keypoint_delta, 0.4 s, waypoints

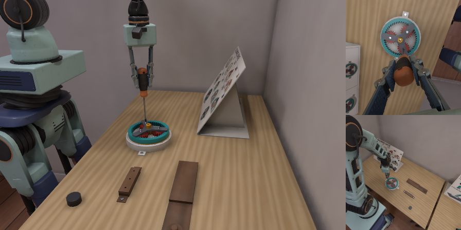R -104 250 828, 1 100 0, -96 1 -29, 31. Base. Camera 466, 0 42 91, 100 1 0

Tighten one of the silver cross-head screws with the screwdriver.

R498505500483501463514500536 B500500500
